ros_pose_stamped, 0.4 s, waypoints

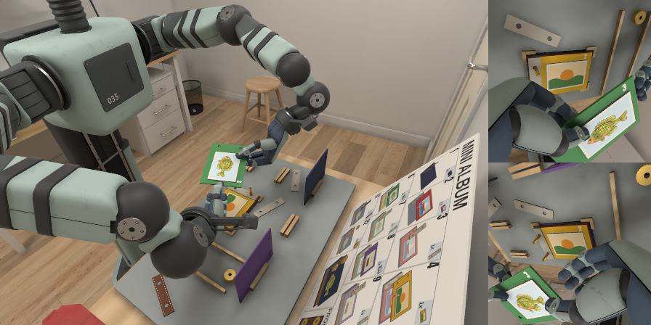R 482 -151 153, -29 95 7, -10 4 -99, 21, tips 12 22 104, 18 57 105, 4 56 106, -11 57 102. L 477 -46 157, -73 -68 0, 0 0 100, 0, tips 13 -32 104, 16 -45 105, 3 -44 105, -11 -43 102. Base. Camera 709 -464 534, -37 68 -63, 91 42 -8
right_pose: {position: {x: 0.4819, y: -0.1510, z: 0.1532}, orientation: {x: -0.678, y: -0.071, z: 0.139, w: 0.718}}
right_gripper: {position: 0.0214}
right_thumb: {thumb_x: 0.0124, thumb_y: 0.0225, thumb_z: 0.1044}
right_index: {index_x: 0.0177, index_y: 0.0569, index_z: 0.1051}
right_middle: {middle_x: 0.0038, middle_y: 0.0561, middle_z: 0.1055}
right_ring: {ring_x: -0.0105, ring_y: 0.0565, ring_z: 0.1021}
left_pose: {position: {x: 0.4769, y: -0.0460, z: 0.1574}, orientation: {x: 0.650, y: -0.281, z: -0.282, w: 0.647}}
left_gripper: {position: 0.0000}
left_thumb: {thumb_x: 0.0130, thumb_y: -0.0322, thumb_z: 0.1039}
left_index: {index_x: 0.0162, index_y: -0.0451, index_z: 0.1053}
left_middle: {middle_x: 0.0030, middle_y: -0.0440, middle_z: 0.1048}
left_ring: {ring_x: -0.0106, ring_y: -0.0428, ring_z: 0.1020}
base: {forward: 0.0000, left: 0.0000, turn_left: 0.000}

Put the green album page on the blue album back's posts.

right_pose: {position: {x: 0.4708, y: -0.1226, z: 0.1516}, orientation: {x: -0.663, y: -0.043, z: 0.155, w: 0.732}}
right_gripper: {position: 0.0185}
right_thumb: {thumb_x: 0.0126, thumb_y: 0.0247, thumb_z: 0.1039}
right_index: {index_x: 0.0177, index_y: 0.0549, index_z: 0.1046}
right_middle: {middle_x: 0.0038, middle_y: 0.0546, middle_z: 0.1045}
right_ring: {ring_x: -0.0106, ring_y: 0.0560, ring_z: 0.1021}
left_pose: {position: {x: 0.4768, y: -0.0461, z: 0.1574}, orientation: {x: 0.650, y: -0.281, z: -0.282, w: 0.648}}
left_gripper: {position: 0.0003}
left_thumb: {thumb_x: 0.0127, thumb_y: -0.0471, thumb_z: 0.0980}
left_index: {index_x: 0.0167, index_y: -0.0347, index_z: 0.1013}
left_middle: {middle_x: 0.0038, middle_y: -0.0399, middle_z: 0.1026}
left_ring: {ring_x: -0.0100, ring_y: -0.0417, ring_z: 0.1013}
base: {forward: 0.0000, left: 0.0001, turn_left: 0.000}
